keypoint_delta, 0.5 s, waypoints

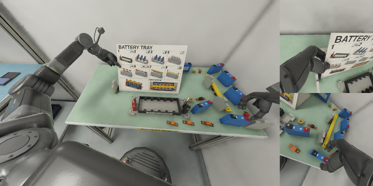R 489 406 198, -6 95 -30, 18 30 94, 52, tips 15 13 124, 23 80 125, 6 80 125, -10 40 66, -21 39 60. L -141 373 524, 68 62 -39, -7 -48 -88, 0, tips 15 -39 124, 23 -52 125, 5 -52 125, -10 -43 56, -22 -42 51. Base. Head 20 48. Camera 527, -2 79 62, 100 2 0

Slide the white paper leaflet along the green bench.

R497527498501497494503501502t500500500i500500500m500501500r500500500l500500500 L498500501499500500499500500t500501500i500499500m500499500r500500500l500500500 B500500500
